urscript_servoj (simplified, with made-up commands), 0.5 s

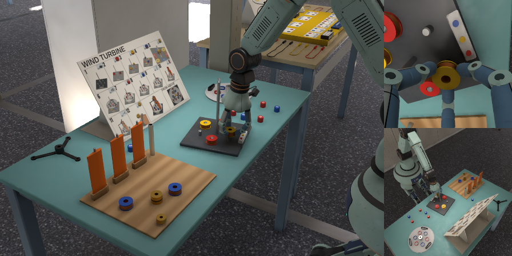R joints 8 24 114 7 25 -147, 448 -55 59, 12 2 -99, -68 73 -7, 31, tips 0 -25 146, 18 11 145, -21 12 146. Torso joints 230. Base. Camera -2 970 713, 44 -75 -50, -86 -50 0
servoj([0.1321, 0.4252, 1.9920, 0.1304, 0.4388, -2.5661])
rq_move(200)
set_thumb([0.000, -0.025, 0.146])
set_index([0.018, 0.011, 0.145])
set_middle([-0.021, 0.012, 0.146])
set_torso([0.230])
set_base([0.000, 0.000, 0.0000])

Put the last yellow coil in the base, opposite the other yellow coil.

servoj([0.1321, 0.4337, 1.9890, 0.1269, 0.4322, -2.5632])
rq_move(226)
set_thumb([0.000, -0.013, 0.141])
set_index([0.004, 0.003, 0.139])
set_middle([-0.006, 0.002, 0.138])
